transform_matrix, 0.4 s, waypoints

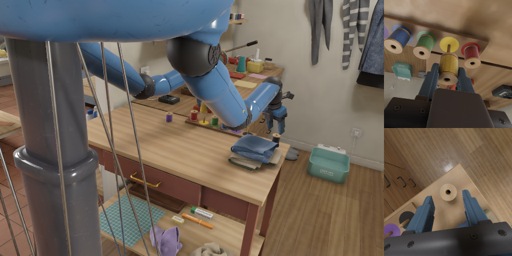R 748 -314 904, 34 -16 -93, -43 -90 0, 52. L 748 43 933, 37 2 -93, -5 100 0, 34. Base. Camera -482 -503 1419, 82 40 -42, 47 -88 7
right matrix: 0.836 -0.434 0.337 0.748 -0.402 -0.901 -0.163 -0.314 0.374 0.001 -0.927 0.904; gripper: 0.052
left matrix: -0.927 -0.052 0.372 0.748 -0.048 0.999 0.019 0.043 -0.373 -0.001 -0.928 0.933; gripper: 0.034
base: 0.000 0.000 0.000

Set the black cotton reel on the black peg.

right matrix: 0.836 -0.433 0.337 0.756 -0.402 -0.901 -0.162 -0.319 0.374 0.000 -0.927 0.880
left matrix: -0.926 -0.052 0.375 0.760 -0.049 0.999 0.018 0.042 -0.375 -0.002 -0.927 0.929; gripper: 0.028
